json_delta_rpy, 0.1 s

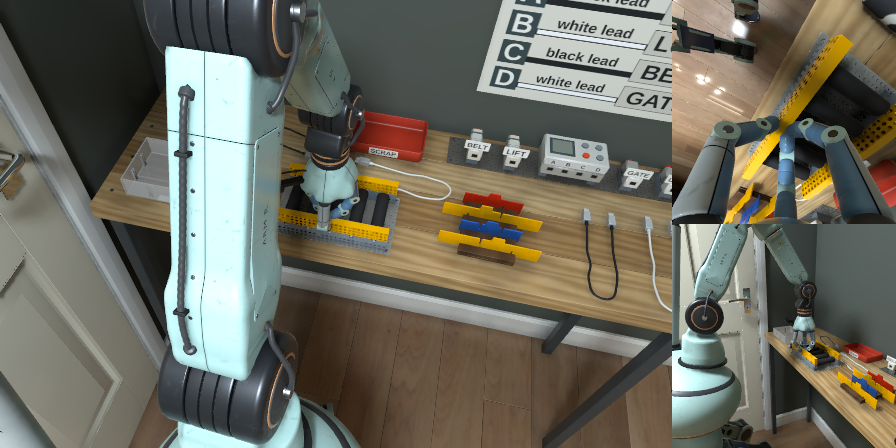R 308 -149 855, -2 -1 -100, 95 -32 -1, 6, tips 0 -14 145, 5 8 142, -6 8 142. Base. Camera -276 -68 1612, 60 -10 -80, -12 -99 3

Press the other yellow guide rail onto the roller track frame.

{"arm": {"position": {"x": 0.0, "y": 0.0, "z": -4.2}, "grip": 0.21}}
